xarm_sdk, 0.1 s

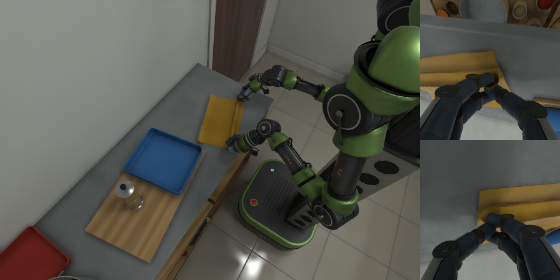R 480 -108 40, 44 47 -77, -53 82 19, 0, tips 0 -1 144, 12 4 147, -12 -2 146. L 383 159 38, 56 -18 -81, 8 98 -16, 0, tips 0 1 144, 12 -3 147, -12 2 146. Base. Camera 184 694 978, 26 -45 -85, -84 -55 4
right.set_servo_cartesian([480.1, -107.8, 40.1, 165.8, 37.6, -155.9])
right.set_gripper_position(0)
right.move_thumb(0.0, -0.7, 143.8)
right.move_index(11.5, 3.9, 147.5)
right.move_middle(-11.5, -1.6, 145.6)
left.set_servo_cartesian([383.3, 158.6, 38.5, -168.7, 34.6, -177.9])
left.set_gripper_position(0)
left.move_thumb(0.0, 1.0, 144.0)
left.move_index(11.5, -3.5, 147.2)
left.move_middle(-11.5, 1.5, 145.7)
base.move(0.0, 0.0, 0.0)

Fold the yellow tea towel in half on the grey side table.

right.set_servo_cartesian([479.4, -109.6, 40.1, 166.2, 37.5, -155.7])
right.set_gripper_position(2)
right.move_thumb(0.0, 22.9, 128.0)
right.move_index(11.5, -18.8, 134.8)
right.move_middle(-11.5, -20.1, 134.6)
left.set_servo_cartesian([381.0, 160.0, 38.5, -169.0, 34.5, -178.0])
left.move_thumb(0.0, -22.9, 128.0)
left.move_index(11.5, 19.3, 134.5)
left.move_middle(-11.5, 20.2, 134.7)
base.move(0.0, -0.1, 0.0)
